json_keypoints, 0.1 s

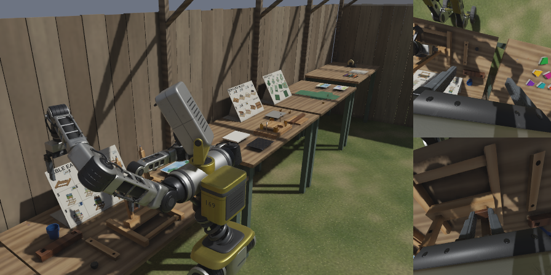R 378 84 136, 15 0 -99, -2 100 0, 27. L 325 397 477, 0 0 -100, 0 100 0, 110. Base. Camera -712 946 1036, 56 -73 -38, -79 -61 0
{"right": {"points": [360.2, 83.6, 255.1, 378.4, 60.6, 136.4, 377.6, 107.6, 136.4]}, "left": {"points": [325.3, 397.4, 597.1, 325.4, 462.4, 477.1, 325.3, 332.4, 477.1]}, "base": [0.0, 0.0, 0.000]}

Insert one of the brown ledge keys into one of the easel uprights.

{"right": {"points": [364.8, 83.1, 254.0, 383.1, 73.5, 135.4, 382.8, 93.4, 135.4]}}
